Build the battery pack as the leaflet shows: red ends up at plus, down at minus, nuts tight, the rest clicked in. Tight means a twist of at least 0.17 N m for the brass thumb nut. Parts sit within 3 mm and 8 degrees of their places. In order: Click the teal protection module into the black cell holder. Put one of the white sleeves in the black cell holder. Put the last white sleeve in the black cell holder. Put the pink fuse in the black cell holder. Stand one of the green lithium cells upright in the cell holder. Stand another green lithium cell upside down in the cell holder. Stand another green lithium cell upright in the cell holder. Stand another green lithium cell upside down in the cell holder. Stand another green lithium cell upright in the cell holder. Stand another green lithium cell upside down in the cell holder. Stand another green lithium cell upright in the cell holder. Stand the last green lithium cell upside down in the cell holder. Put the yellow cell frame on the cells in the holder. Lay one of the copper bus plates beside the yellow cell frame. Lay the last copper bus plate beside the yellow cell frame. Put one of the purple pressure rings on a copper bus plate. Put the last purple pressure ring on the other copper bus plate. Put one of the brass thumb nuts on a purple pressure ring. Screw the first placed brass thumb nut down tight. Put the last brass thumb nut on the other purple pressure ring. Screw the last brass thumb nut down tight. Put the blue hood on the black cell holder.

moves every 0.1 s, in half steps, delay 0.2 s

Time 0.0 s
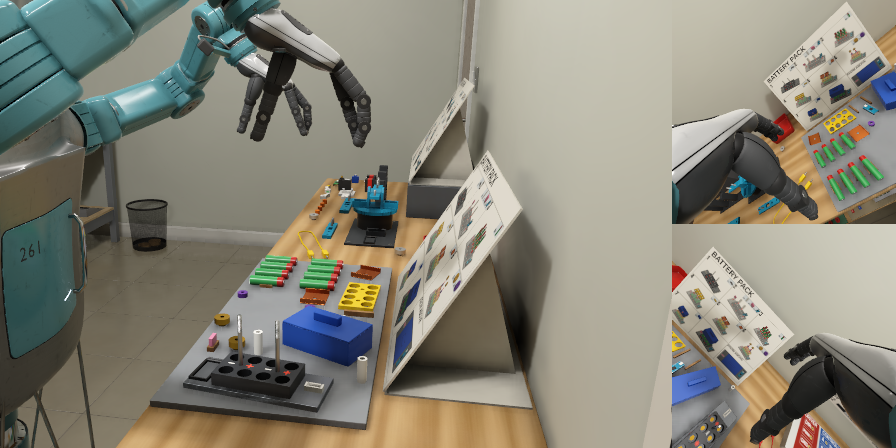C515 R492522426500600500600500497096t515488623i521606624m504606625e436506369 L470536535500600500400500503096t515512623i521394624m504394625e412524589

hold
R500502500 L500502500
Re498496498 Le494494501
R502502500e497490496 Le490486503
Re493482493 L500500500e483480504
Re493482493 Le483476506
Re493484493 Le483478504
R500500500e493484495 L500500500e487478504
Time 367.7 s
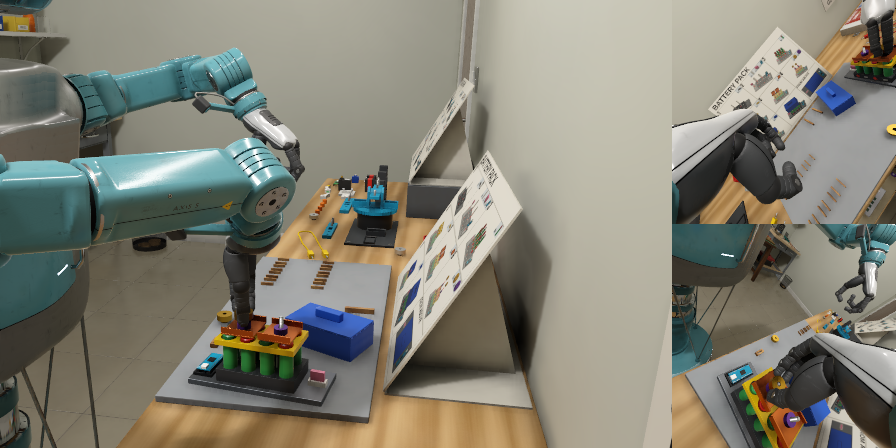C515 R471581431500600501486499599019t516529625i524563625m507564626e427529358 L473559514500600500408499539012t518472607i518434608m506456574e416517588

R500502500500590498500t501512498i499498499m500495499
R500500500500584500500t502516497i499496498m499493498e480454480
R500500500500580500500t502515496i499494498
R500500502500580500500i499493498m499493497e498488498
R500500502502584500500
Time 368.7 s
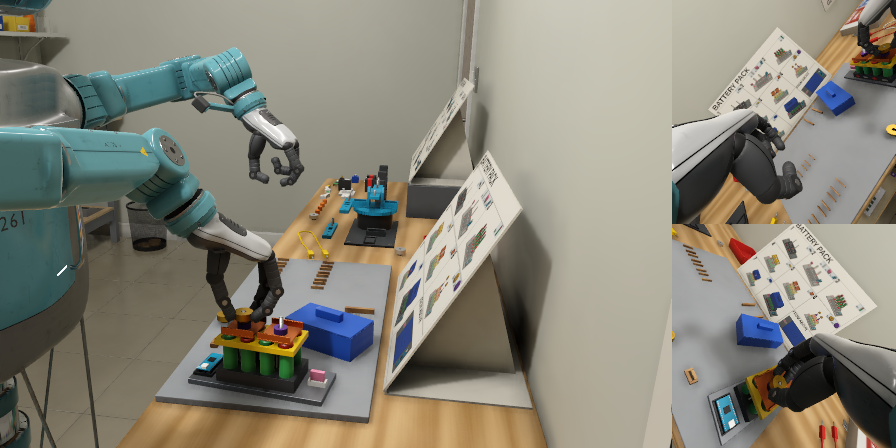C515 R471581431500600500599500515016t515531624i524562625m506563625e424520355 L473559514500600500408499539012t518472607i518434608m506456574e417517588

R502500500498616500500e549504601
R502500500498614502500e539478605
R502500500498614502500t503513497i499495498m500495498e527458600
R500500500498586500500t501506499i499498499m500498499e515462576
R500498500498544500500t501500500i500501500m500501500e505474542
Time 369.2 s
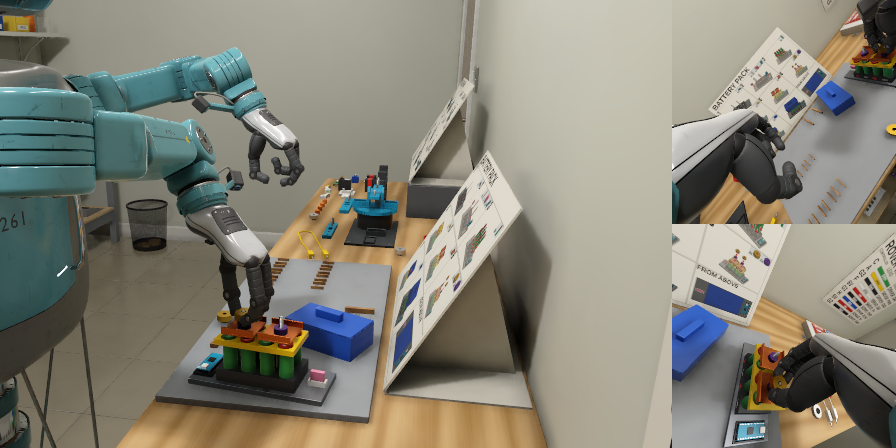C515 R472581431500600501564501424016t514531624i524562625m506562625e437520378 L473559514500600501408499539012t518472607i518434608m506456574e417517588

R500498498498482502500t500499500i500501500e494466500
R500498498500426502500t501498500i500502500m500501500
R500498498500394500500t501498500i500502500m500502500
R498498498500386500500t500497499i500504500m500504500
R498498500500384500500t499497499m500503500
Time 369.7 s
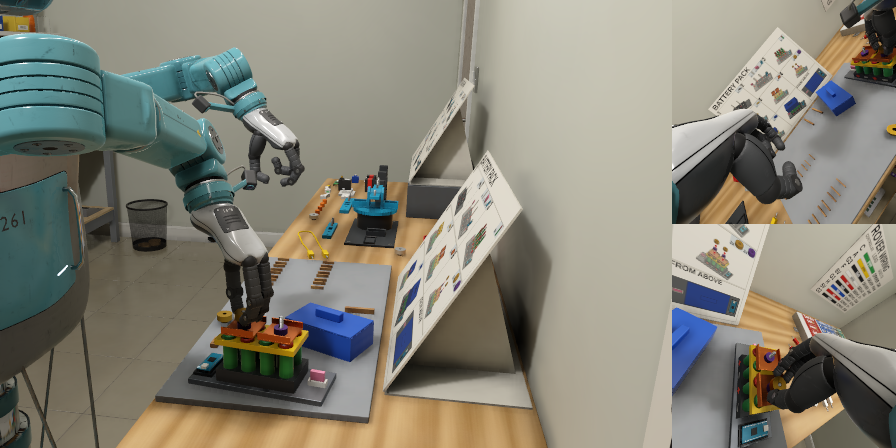C515 R472581431500600500568500427021t515528625i524564625m506564625e437511384 L473559514500600500408499539012t518472607i518434608m506456574e416517588

R498500500500384502500
R500500500500386500500t500499500i500502500e449502413
R500500498500388500500
R500500498500400500500m501501500
R500500498502416500500
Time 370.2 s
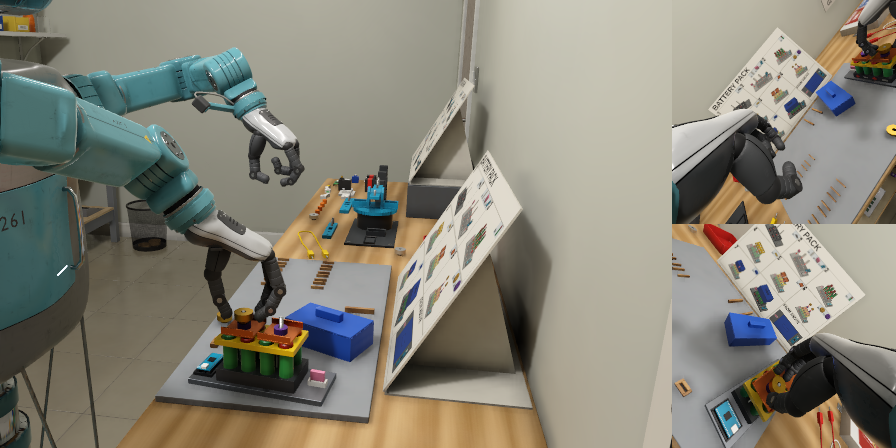C515 R472581431500600499598500521028t515525624i524568625m506568625e426510361 L473559514500600500408499539012t518472607i518434608m506456574e416517588

R502500500502428502500
R502500500502432500500
R504500500500434500500
R502500500500434500500e506564490
R500502500500430500500t500501500i500499500m500498500e512586496
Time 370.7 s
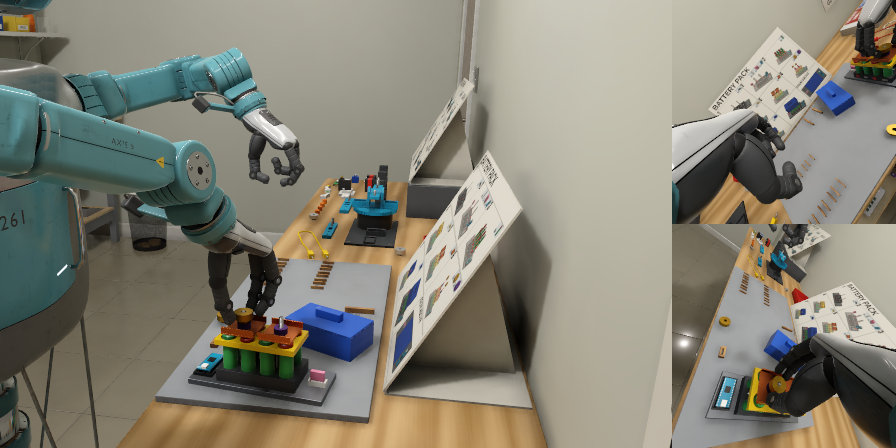C515 R471581431500600500560500580028t515525624i524568625m507569625e421510353 L473559514500600500408499539012t518472607i518434608m506456574e416517588

R500504498500416500500t500505500i500496500m500495500e522594516
R500502500500400500500m500495500
R498502502502424500500t500504500i500496500m500495500
Rt500501500i500496500m500495500
R500502500498526500500t500499500i500496500m500495500
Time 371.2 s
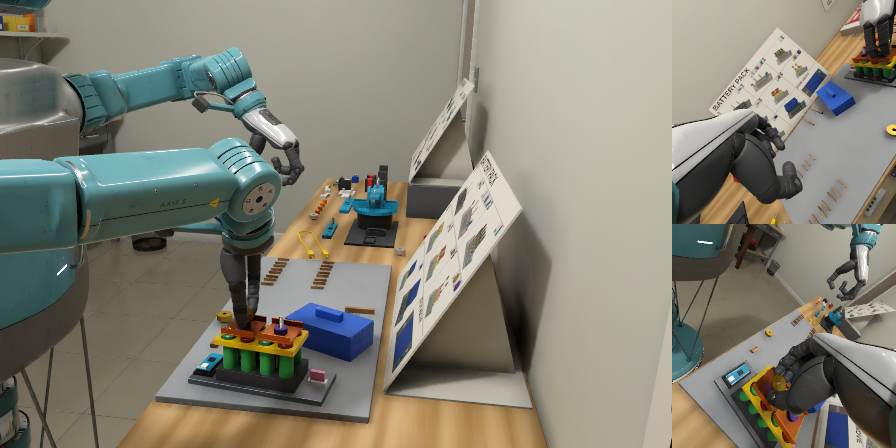C515 R472581430500600500492500600021t515528624i524565625m507564625e425528356 L473559514500600500408500539012t518472607i518434608m506456574e416517588

R500502500498572500500i500496500m500499500
R500502498498592500500t500503500i499500500m500498499e467460458
R500500498500590498500t501509498i499499499m499496498
R500500498500584498500t501513497i499496499m499493497e482466482
R500500498502582500500t501513496i499494498m499491496e490500490
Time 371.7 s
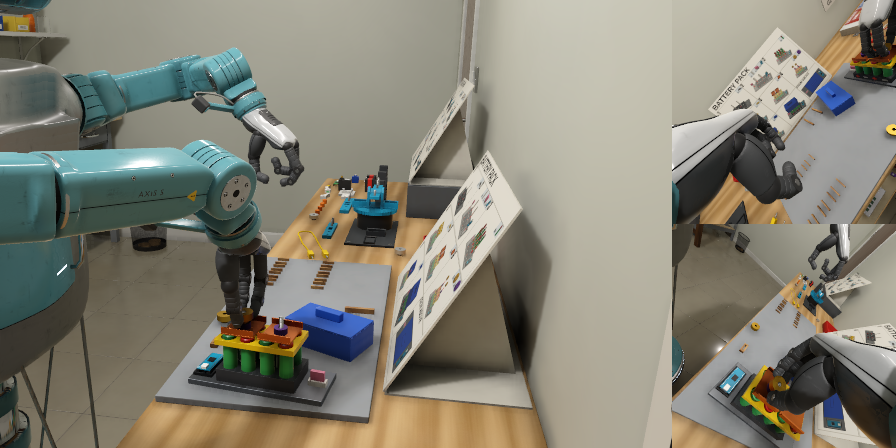C515 R471581431499600499533501594019t515528625i524562625m507562626e423526353 L473559514500600500408499539012t518472607i518434608m506456574e416517588

R500500500502584500500i499494498
R500500500500588500500
R500500500500598498500
R500500500500608498500
R500498500500614500500
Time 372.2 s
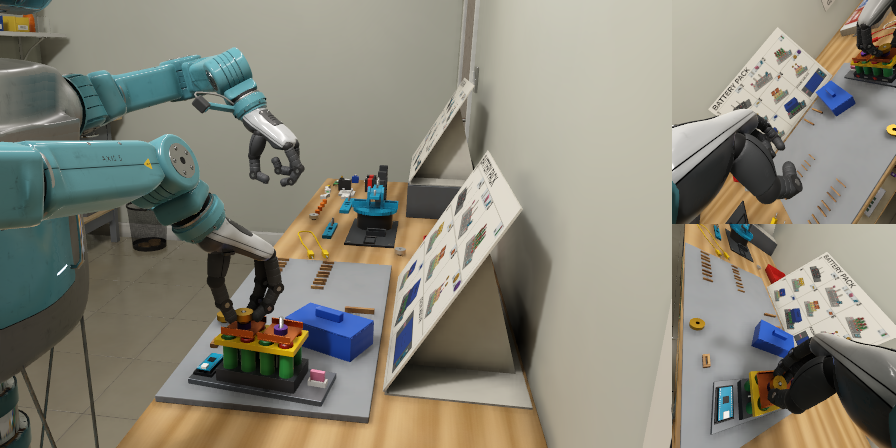C515 R471581431499600500589501545016t515530624i524561625m506562626e421523351 L473559514500600500408499539012t518472607i518434608m506456574e416517588

R500498500500616500500e557506589
R500500500498616500500e553496597
R500500500498614500500e545468603
R498500500498614502500e535442606
R498498500498604502500t500509498i500497499m500494498e523438598
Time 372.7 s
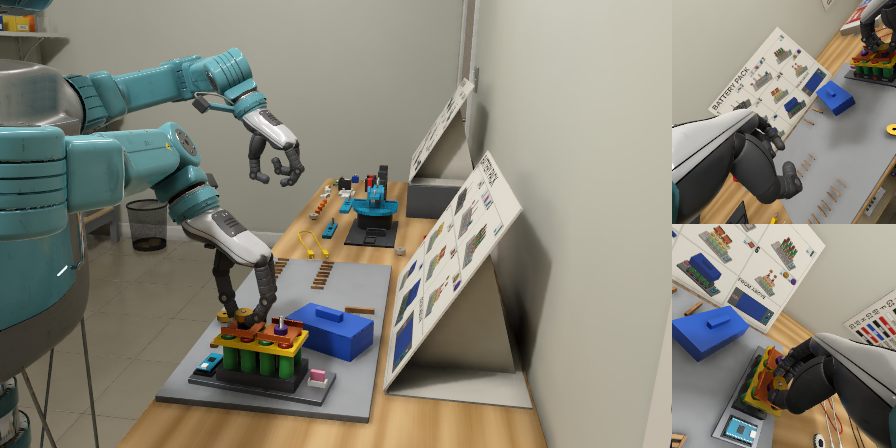C515 R472581431500600501585501448016t515530624i523561625m506562625e434525370 L473559514500600501408499539012t518472607i518434608m506456574e417517588

R498498500498568500500t500502500i500499500m500498500
R498498500498530500500t500499500i500501500m500501500e504486528
R498500500500508500500t501499500i500501500m500501499
Rt500498500i500502500m500502500
Rt500498500i500503500m500502500
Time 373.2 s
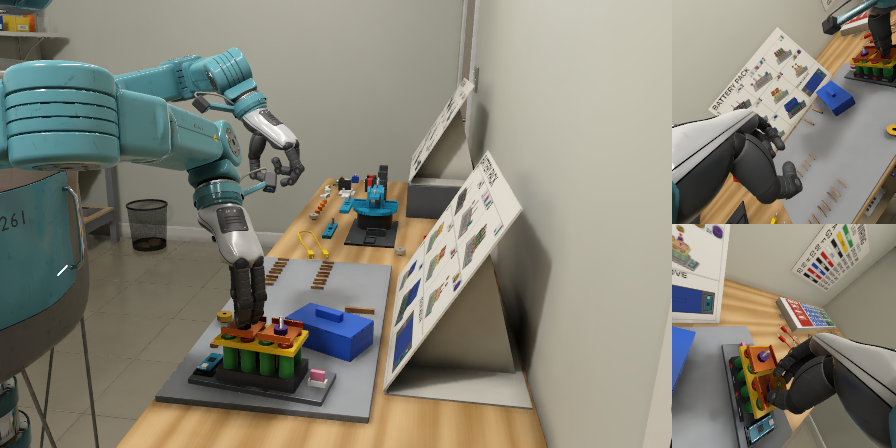C515 R472581430500600500539500408019t515528624i524562625m506563626e439515388 L473559514500600501408499539012t518472607i518434608m506456574e417517588

Rt500497500i499503500m500503500
Rt500499500
Ri500502500m500503500
R502498500500472500500i501502500
R502498500500428500500i501502500
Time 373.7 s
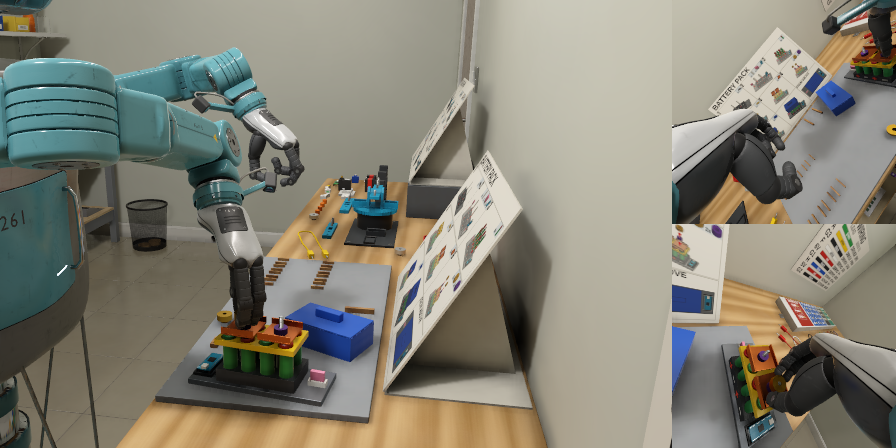C515 R471581431500600500539500408025t515526624i523565625m506567626e439515388 L473559514500600500408499539012t518472607i518434608m506456574e416517588

R500498500500396500500e475472426
R498498498500386500500m500500499
R498496500500384500500i500501500
R500498500500384500500e451496403
R500498500500386500500t500499500
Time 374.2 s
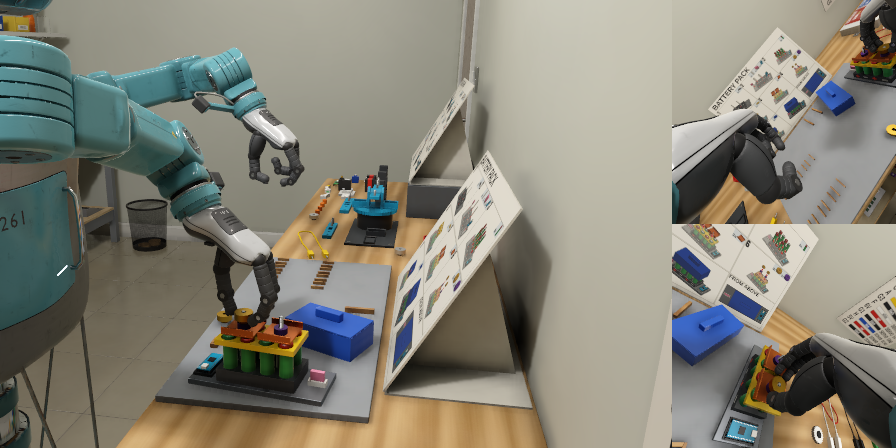C515 R472581431500600500591500459027t515526624i524568625m506568625e434511375 L473559514500600500408499539012t518472607i518434608m506456574e416517588

R500500500502388502500e449500423
R500500500502400502500e461486451
R502498498502416500500
R502498500502428500500
R502500498502432500500
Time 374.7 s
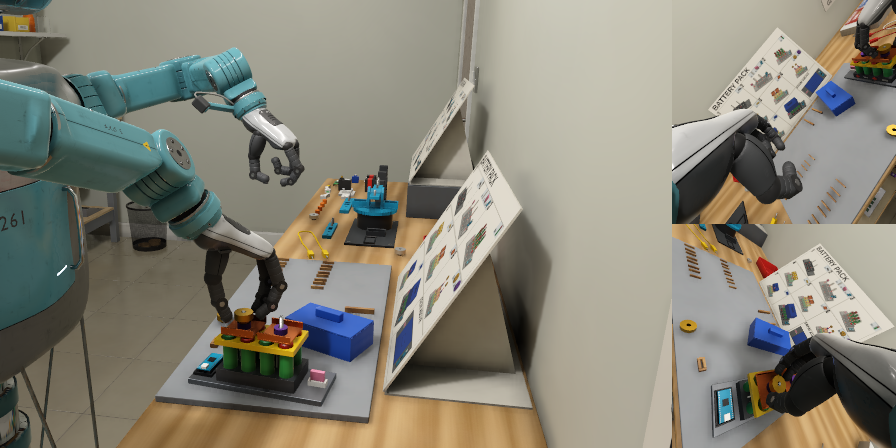C515 R471581431500600499586501552028t515525624i524568625m506568625e423510356 L473559514500600500408499539012t518472607i518434608m506456574e416517588

R502500498500434500500
R502502500500434500500e506560490
R502502502500434500500i500501500e510586492
R500504500500422500500t501505500i500496500m500496500e520594510
R500502498500402500500
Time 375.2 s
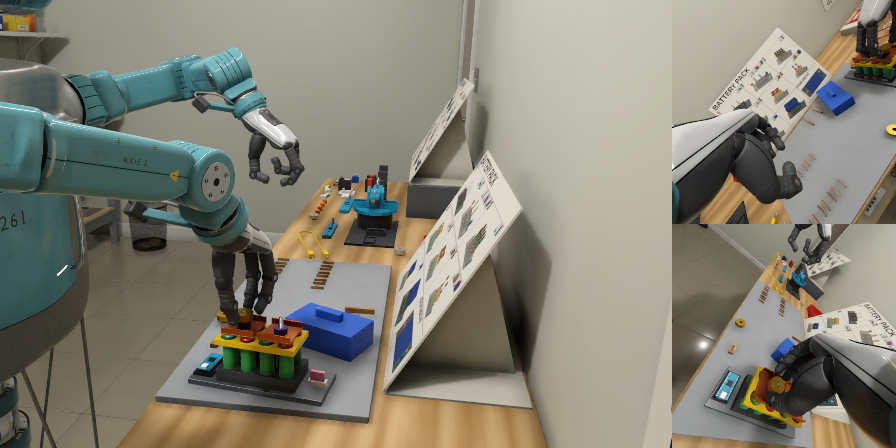C515 R472581431500600499541501591028t515525624i524568625m506568625e421514353 L473559514500600500408499539012t518472607i518434608m506456574e416517588

R498500500502416500500m500496500
R500500502502458500500t500504500i500496500m500496500
R500502500500514500500t500499500i500496500m500496500
R500500500498564500500i500496500m500496500
R500500500498590500500t500502499i499500500m501500500
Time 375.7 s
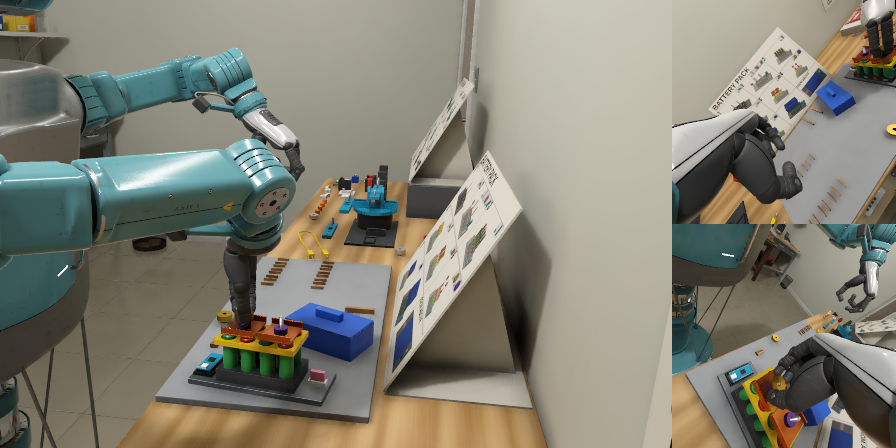C515 R472581431500600501486499599019t516529625i524564625m506563625e427529358 L473559514500600500408499539012t518472607i518434608m506456574e417517588

R500500500500590498500t501509498i499499499m500498499
R500500498500584498500t501514497i499497499m500495498e480454482
R500500500500580500500t502514497i499495499m499493497
R500500502502582500500e500486502
R500500502502584500500i499494499m499492497
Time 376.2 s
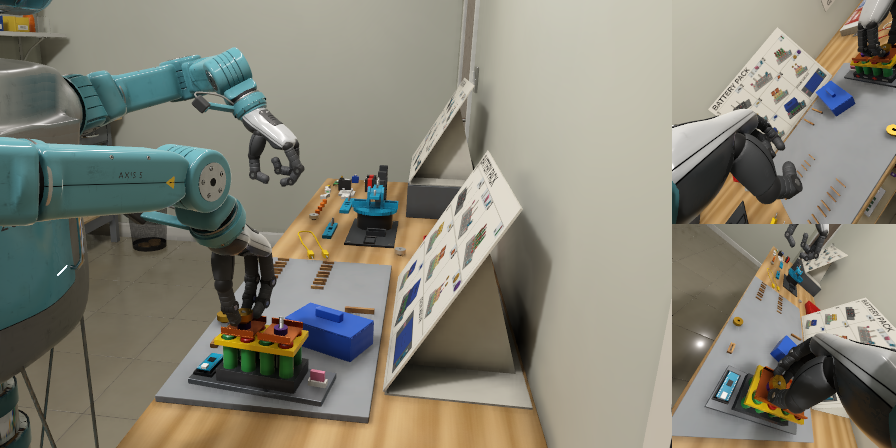C515 R472581430500600499556501583017t515530624i524563625m507563626e421522351 L473559514500600500408499539012t518472607i518434608m506456574e416517588

R500500500500594500500i499495498
R502500500500606500500
R502500502500614498500e551502569
R502500500500616498500
R502500500498616500500e553506593
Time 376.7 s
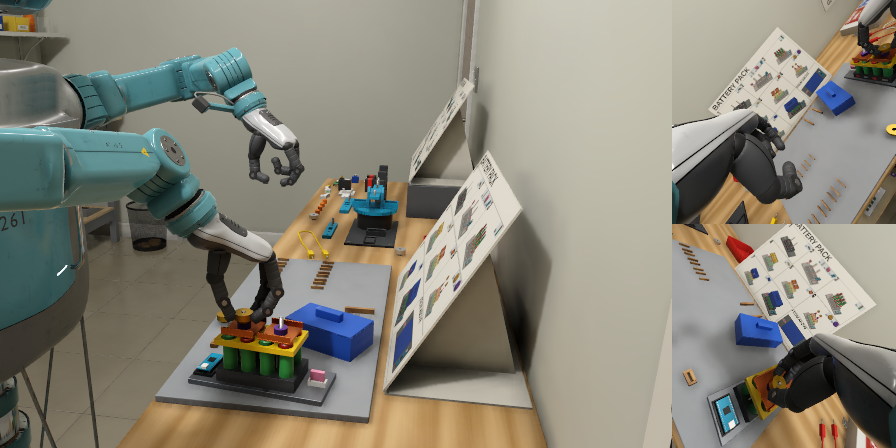C515 R471581431499600500599501513016t515530624i523562625m506562625e425521356 L473559514500600500408499539012t518472607i518434608m506456574e416517588

R500500500498616500500e547500599
R500500500498616500500e539474607
R500500500498612502500t502511497i500496499m500494497e527460600
R500500500498580502500t502505499i500499500m500498499e513464570
R500500500498540500500t502499500i500501500m500501500
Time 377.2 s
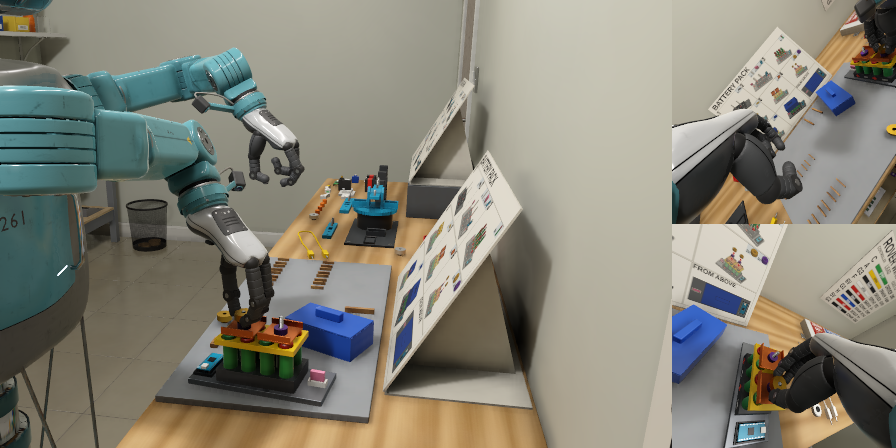C515 R472581431500600501563500422016t513530624i524561625m506562625e437519379 L473559514500600501408499539012t518472607i518434608m506456574e417517588

R500500500498514500500t502498500i499502500m500501500e502490516
Rt502498500i499502500m500501500
R498500500t501498500i500502500m500502500
Rt501496500i500504500m500504500
Ri500503500
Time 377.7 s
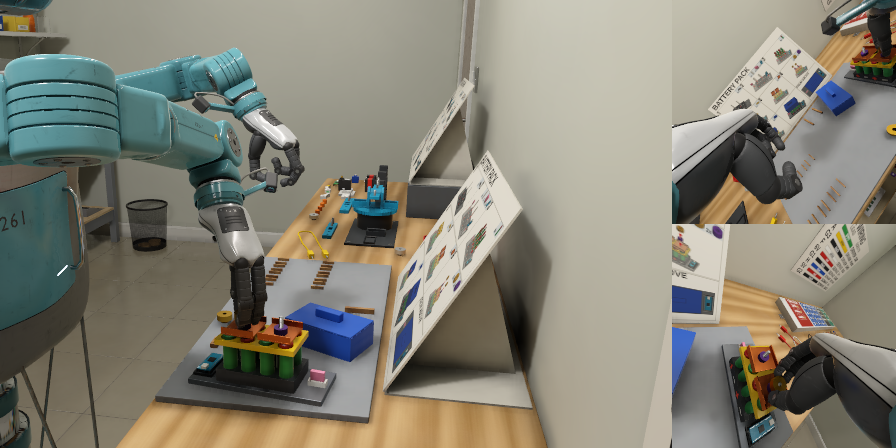C515 R472581431500600500539500408021t514528624i523564625m506564626e439514389 L473559514499600500408499539012t518472607i518434608m506456574e417517588

hold
R500500500500484500500t501500500
R500498500500444500500i500501500
R500496500502410500500m501501500e479474436
R500496498500394500500
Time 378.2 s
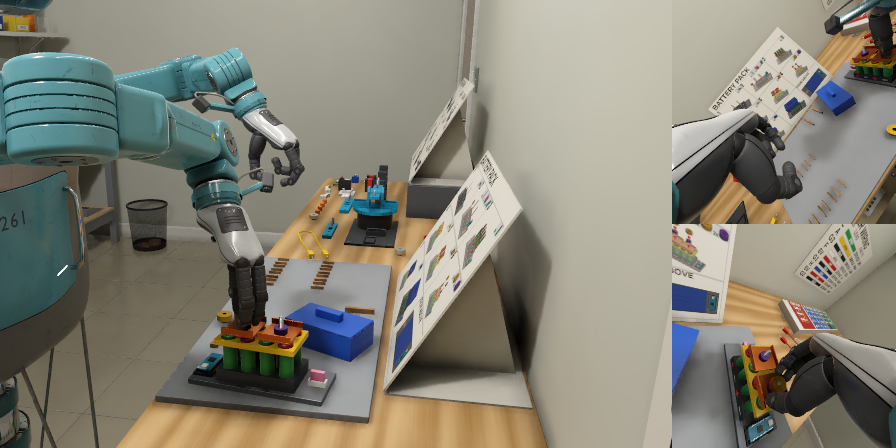C515 R472581431500600500547500412028t515525624i523567625m506568626e438514388 L473559514500600500408499539012t518472607i518434608m506456574e416517588

R500498500500392500500
R500500500500392502500e459494411
R500500500502392502500
R500500500502392500500e451502419
R500500498502396500500t500505500i500497501m500495500
